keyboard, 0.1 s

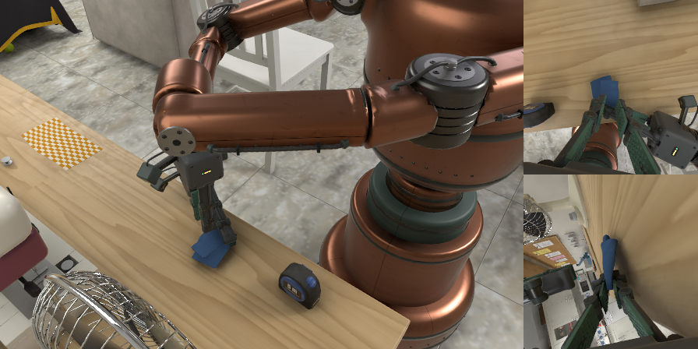R -74 689 527, 44 29 -85, -13 96 26, 10. L -109 618 517, 1 100 1, -49 0 87, 22. Camera 1466, -1 71 71, 100 1 0

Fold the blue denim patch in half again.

-
